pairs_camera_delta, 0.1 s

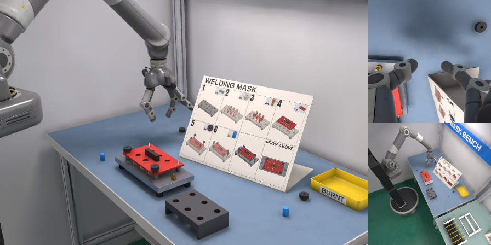R -85 -32 1643, 2 94 35, 82 -22 53, 44, tips 0 -35 176, 30 124 157, 0 32 178, -30 118 163. Base. Camera 685, -3 -93 -36

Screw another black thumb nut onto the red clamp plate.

position x=+26 y=-16 z=+43 rotation rx=+0.5 ry=-0.1 rz=-0.7 grip=+1 thumb thumb_x=+0 thumb_y=+0 thumb_z=+0 index index_x=+0 index_y=+0 index_z=+0 middle middle_x=+0 middle_y=+0 middle_z=+1 ring ring_x=+0 ring_y=+7 ring_z=-6
